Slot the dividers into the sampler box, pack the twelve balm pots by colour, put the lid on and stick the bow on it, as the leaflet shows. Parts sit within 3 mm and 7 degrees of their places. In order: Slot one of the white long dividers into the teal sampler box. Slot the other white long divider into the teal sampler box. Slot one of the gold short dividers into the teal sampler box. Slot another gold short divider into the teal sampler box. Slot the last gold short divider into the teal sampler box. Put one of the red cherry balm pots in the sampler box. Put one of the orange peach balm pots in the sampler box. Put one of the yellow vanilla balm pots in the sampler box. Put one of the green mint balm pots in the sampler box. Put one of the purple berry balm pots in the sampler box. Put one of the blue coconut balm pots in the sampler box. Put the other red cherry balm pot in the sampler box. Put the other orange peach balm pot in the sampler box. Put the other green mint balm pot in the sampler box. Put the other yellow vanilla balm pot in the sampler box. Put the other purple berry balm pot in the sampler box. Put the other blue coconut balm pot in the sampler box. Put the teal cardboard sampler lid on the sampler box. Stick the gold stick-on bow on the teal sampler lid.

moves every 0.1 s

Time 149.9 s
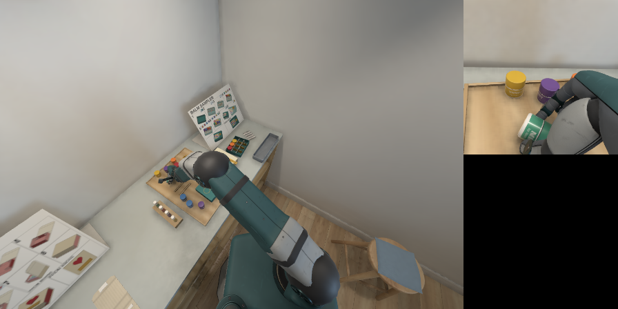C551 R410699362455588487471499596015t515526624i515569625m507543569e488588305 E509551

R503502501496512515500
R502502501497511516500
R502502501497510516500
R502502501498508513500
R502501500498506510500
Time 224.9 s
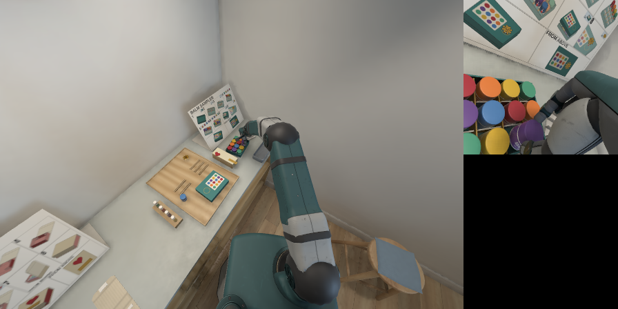C551 R521689429511599503472500596016t514525624i515567626m506545564e537585330 E509551

R500514501
R500515500
R500515500t502507498i501493498
R500510499
hold
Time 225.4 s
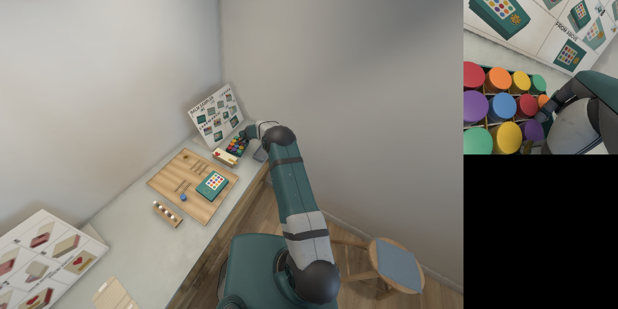C551 R521696429511599503472500596016t515525624i516567625m506545565e537589331 E509551

hold
R500500500
hold
R501500501
Rt500505499i500495499
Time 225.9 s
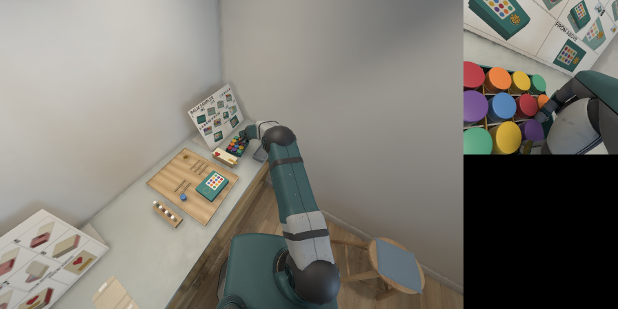C551 R521696429511599503472500596016t515525624i516567625m506545565e537589331 E509551

Rt500502500i500498500
Rt500499500i500501500
Rt500497500i500503500
Rt500497500
Ri500502500
Rt500499500i500502500m500499503
